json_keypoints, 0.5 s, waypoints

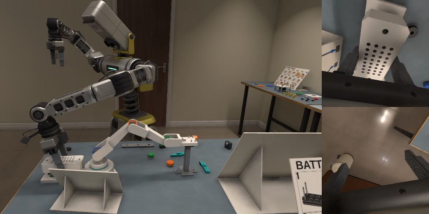R 292 -279 382, 0 0 -100, 0 100 0, 110. L 501 251 65, -21 16 -97, -61 -79 0, 58. Base. Camera 767 1010 513, -69 -67 -28, -70 71 4
{"right": {"points": [292.1, -278.7, 501.9, 292.1, -343.7, 381.9, 292.3, -213.7, 381.9]}, "left": {"points": [526.1, 232.2, 181.1, 477.7, 220.7, 65.3, 524.9, 282.2, 65.4]}, "base": [0.0, 0.0, 0.000]}

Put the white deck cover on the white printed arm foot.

{"right": {"points": [292.1, -278.8, 501.9, 292.0, -343.8, 381.9, 292.3, -213.8, 381.9]}, "left": {"points": [526.0, 232.2, 168.5, 480.6, 224.8, 52.6, 521.6, 278.5, 52.8]}, "base": [-0.1, 0.0, 0.000]}
